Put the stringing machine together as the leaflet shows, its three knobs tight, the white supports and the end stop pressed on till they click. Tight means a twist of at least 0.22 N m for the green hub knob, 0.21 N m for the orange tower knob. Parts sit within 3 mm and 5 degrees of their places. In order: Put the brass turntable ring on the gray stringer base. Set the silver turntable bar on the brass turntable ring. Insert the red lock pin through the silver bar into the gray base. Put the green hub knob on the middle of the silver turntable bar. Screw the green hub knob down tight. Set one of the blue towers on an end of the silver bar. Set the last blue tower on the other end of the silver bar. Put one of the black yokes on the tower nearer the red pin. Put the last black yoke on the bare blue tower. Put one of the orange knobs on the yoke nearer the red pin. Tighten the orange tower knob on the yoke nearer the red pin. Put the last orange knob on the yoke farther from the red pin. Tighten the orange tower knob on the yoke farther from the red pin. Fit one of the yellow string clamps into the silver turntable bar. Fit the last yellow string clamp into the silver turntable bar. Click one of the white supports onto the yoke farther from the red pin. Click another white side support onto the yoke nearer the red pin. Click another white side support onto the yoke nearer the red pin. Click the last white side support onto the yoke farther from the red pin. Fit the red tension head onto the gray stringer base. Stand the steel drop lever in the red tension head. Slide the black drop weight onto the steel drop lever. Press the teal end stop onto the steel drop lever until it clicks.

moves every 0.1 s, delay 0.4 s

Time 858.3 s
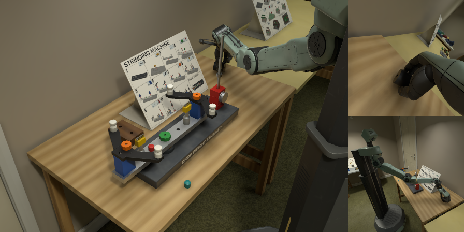C536 R561721656500600501537500593041t520525648i530586650m508586649r485553594e580656544

R500494500
R501495499
hold
R500496500
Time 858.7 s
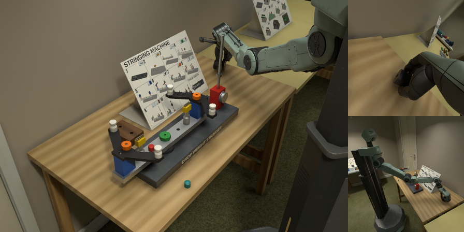C536 R561719656500600501537499593041t520525648i530586650m508586649r485553594e580656544

hold
hold
hold
Rr501495501
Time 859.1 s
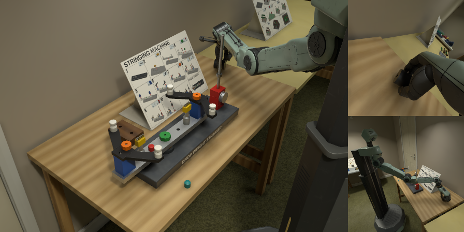C536 R561718656500600501537499593041t520525648i530586650m508586649r485553594e581656544

Rr500504508
Rr500505508
Rr499505508
Rr499505507
Rr500504507
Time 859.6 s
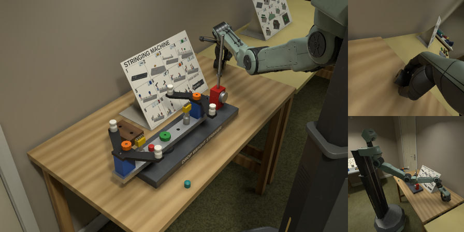C536 R561718656500600501537499593041t520525648i530586650m508586649r485550596e580656544

Rr500503506
Rr500501505
hold
hold
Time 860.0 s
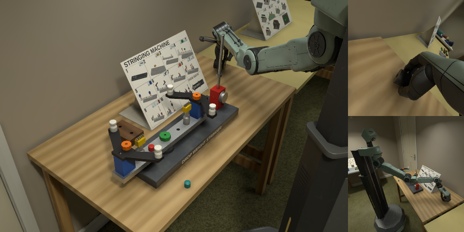C536 R561718656500600501537499593041t520525648i530586650m508586649r485558607e580656544

Rr501493501
Rr500501504
Rr500503505
Rr500505506
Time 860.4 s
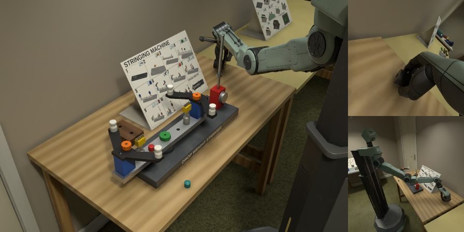C536 R561718656500600501537499593041t520525648i530586650m508586649r485560613e580656544

Rr500502505
Rr500502504
Rr500502504
hold
